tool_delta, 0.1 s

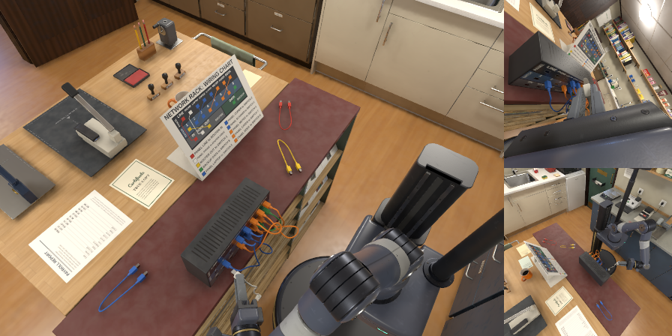R -29 914 281, -15 13 98, 20 -97 16, 13. Base. Camera 2005, 0 82 58, 100 0 0

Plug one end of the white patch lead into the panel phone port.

R493467510493500487487 B500500500
